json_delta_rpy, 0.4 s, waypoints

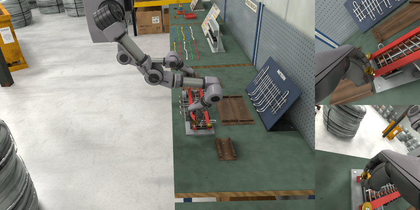R 426 -214 83, 0 0 -100, -85 53 0, 23, tips 15 27 124, 22 65 126, 5 65 125, -12 42 56, -28 39 52. L 419 250 84, 0 0 -100, -99 -14 0, 22, tips 16 -26 124, 22 -64 125, 5 -64 125, -12 -43 56, -28 -40 51. Base. Camera 341 -1437 955, -8 85 -52, 100 5 -7

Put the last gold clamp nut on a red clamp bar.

{"right": {"position": {"x": -1.0, "y": 0.8, "z": -10.6}, "rotation": {"roll": -0.1, "pitch": 0.1, "yaw": 0.1}, "grip": 0.09, "thumb": {"thumb_x": 1.4, "thumb_y": 12.8, "thumb_z": -2.9}, "index": {"index_x": -1.0, "index_y": -7.5, "index_z": -2.3}, "middle": {"middle_x": 0.0, "middle_y": -5.1, "middle_z": -2.0}, "ring": {"ring_x": 0.1, "ring_y": 0.0, "ring_z": -0.1}, "little": {"little_x": 0.4, "little_y": -0.5, "little_z": 0.6}}, "left": {"position": {"x": -1.4, "y": 1.7, "z": -10.7}, "grip": 0.08, "thumb": {"thumb_x": 1.3, "thumb_y": -13.4, "thumb_z": -3.2}, "index": {"index_x": -1.0, "index_y": 5.7, "index_z": -1.7}, "middle": {"middle_x": 0.0, "middle_y": 6.9, "middle_z": -2.8}, "ring": {"ring_x": 0.2, "ring_y": 0.8, "ring_z": 0.6}, "little": {"little_x": 0.2, "little_y": 0.1, "little_z": 0.2}}}
